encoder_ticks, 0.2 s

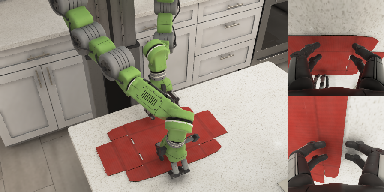R joints -15 42 28 17 42 -118 53, 608 -45 9, -16 -1 -99, 99 4 -16, 44, tips 19 -30 130, 18 30 130, -18 30 130, -18 -30 131. L joints -34 -29 46 104 45 -139 -9, 378 40 40, 24 -1 -97, 5 100 0, 82, tips 18 49 147, 18 -49 147, -18 -49 147, -18 49 147. Torso joints 785. Base. Camera 1230 -398 923, -71 30 -64, 41 91 -3
1874,2530,2365,2242,2524,700,2653,44,19,-30,130,18,30,130,-18,30,130,-18,-30,131,1667,1714,2576,3227,2565,465,1944,82,18,49,147,18,-49,147,-18,-49,147,-18,49,147,785,0,0,2048

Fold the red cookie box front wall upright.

1873,2526,2376,2241,2528,692,2658,44,19,-30,131,18,30,130,-18,30,130,-18,-30,130,1666,1718,2565,3231,2565,471,1943,82,18,49,147,18,-49,147,-18,-49,147,-18,49,147,781,0,0,2048
